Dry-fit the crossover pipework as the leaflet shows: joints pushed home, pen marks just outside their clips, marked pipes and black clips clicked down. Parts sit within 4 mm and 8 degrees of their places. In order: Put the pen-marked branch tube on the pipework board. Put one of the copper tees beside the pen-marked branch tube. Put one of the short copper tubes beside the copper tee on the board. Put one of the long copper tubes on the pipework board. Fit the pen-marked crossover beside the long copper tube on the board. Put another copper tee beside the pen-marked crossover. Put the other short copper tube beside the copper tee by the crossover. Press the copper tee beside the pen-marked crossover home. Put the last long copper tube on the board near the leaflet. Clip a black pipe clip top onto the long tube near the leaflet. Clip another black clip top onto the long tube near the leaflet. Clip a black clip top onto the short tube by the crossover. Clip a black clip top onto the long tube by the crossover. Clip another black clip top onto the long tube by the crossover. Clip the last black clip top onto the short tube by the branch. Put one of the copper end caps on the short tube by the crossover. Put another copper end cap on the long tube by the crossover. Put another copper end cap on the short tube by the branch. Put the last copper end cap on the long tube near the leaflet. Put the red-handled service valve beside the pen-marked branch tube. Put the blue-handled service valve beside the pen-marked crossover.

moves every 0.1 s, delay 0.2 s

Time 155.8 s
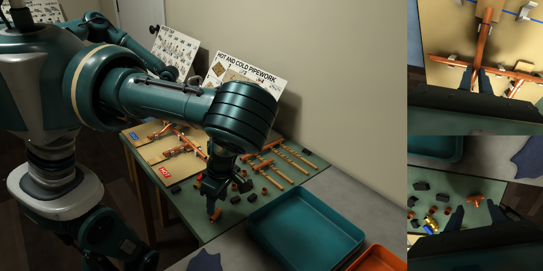C535 R510657386497600502446500416054e513549332 L469656494501600500558500418020e406561502

L499502500
hold
hold
hold
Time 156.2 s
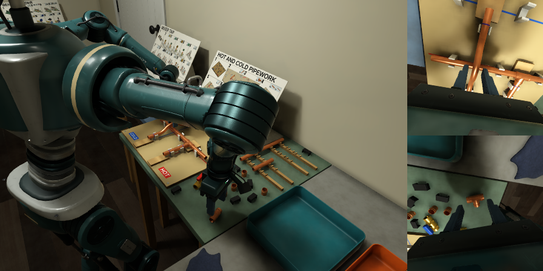C535 R510657386497600502446500416054e513549332 L468656494500600500558500418030e406561502

hold
hold
L500502499
hold
L500501500
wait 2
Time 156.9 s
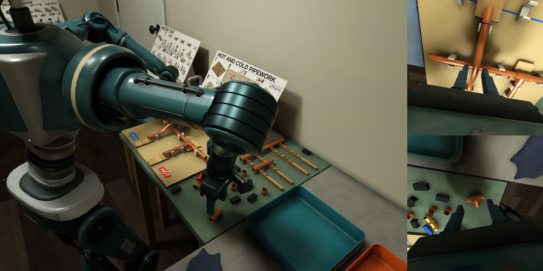C535 R510657386497600502446500416054e513549332 L468657494500600500558500418030e406562502

R500502500 L500498500
R500504500 L500495500
R500507500 L500491500
R499509499 L500487500
R499510499 L500482501
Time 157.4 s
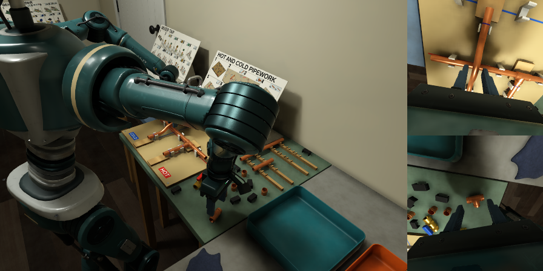C535 R510658386497600502446500416054e514549333 L468656494500600500558500418030e406561503

R500511500 L498478502
R500511500 L494474503
R500511500 L490471505
R500511499 L484468508
